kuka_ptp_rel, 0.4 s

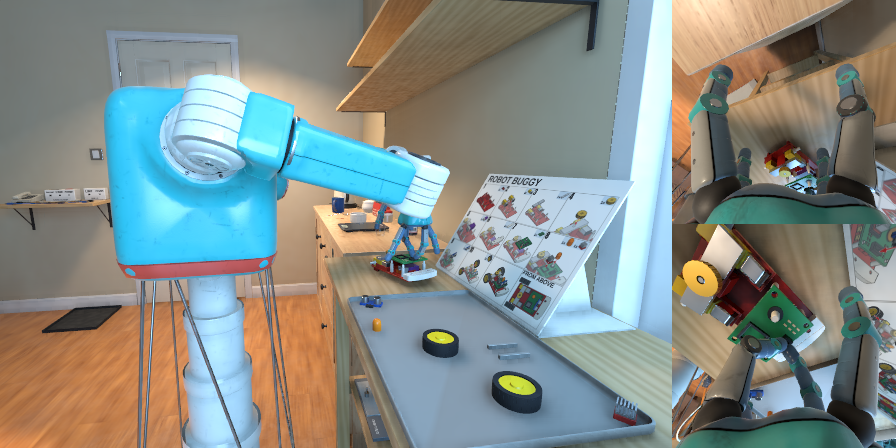R joints 76 10 -60 67 68 -97 144, 488 10 879, 0 -2 -100, 21 -98 2, 0, tips 0 -5 120, 75 0 122, 0 6 121, -83 0 119. L joints 77 50 -69 77 -92 87 58, 551 258 913, 0 0 -100, 96 27 0, 126, tips 0 73 123, 72 0 123, 0 -73 123, -72 0 123. Torso joints 429. Base. Camera 63 -761 1111, 27 95 -17, 96 -27 -1

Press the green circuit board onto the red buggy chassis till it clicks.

R: PTP_REL {A1 0.11, A2 -0.29, A3 -0.24, A4 -0.40, A5 -0.19, A6 -0.15, A7 0.02}
